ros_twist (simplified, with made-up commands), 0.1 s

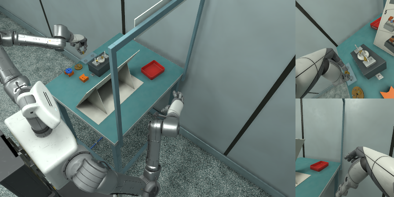R 645 -168 164, 34 63 -70, 89 2 45, 104, tips 9 -10 133, 25 112 135, 7 113 135, -11 113 131. L 558 494 138, 0 0 -100, -99 -12 0, 1, tips 16 -37 134, 18 -61 136, 7 -48 68, -11 -46 61. Base. Camera -19 -591 1220, 45 39 -80, 70 -71 5

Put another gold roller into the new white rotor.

right_twist: {linear: {x: 0.000, y: 0.000, z: 0.000}, angular: {x: 0.00, y: 0.00, z: 0.00}}
right_gripper: {position: 0.104}
right_thumb: {thumb_x: 0.000, thumb_y: 0.000, thumb_z: 0.000}
right_index: {index_x: 0.000, index_y: 0.000, index_z: 0.000}
right_middle: {middle_x: 0.000, middle_y: 0.000, middle_z: 0.000}
right_ring: {ring_x: 0.000, ring_y: 0.000, ring_z: 0.000}
left_twist: {linear: {x: 0.156, y: -0.157, z: 0.044}, angular: {x: 0.00, y: 0.00, z: 0.00}}
left_gripper: {position: 0.000}
left_thumb: {thumb_x: 0.000, thumb_y: 0.000, thumb_z: 0.000}
left_index: {index_x: 0.000, index_y: 0.000, index_z: 0.000}
left_middle: {middle_x: 0.000, middle_y: 0.000, middle_z: 0.000}
left_ring: {ring_x: 0.000, ring_y: 0.000, ring_z: 0.000}
cmd_vel: {linear: {x: 0.000, y: 0.000}, angular: {z: 0.00}}
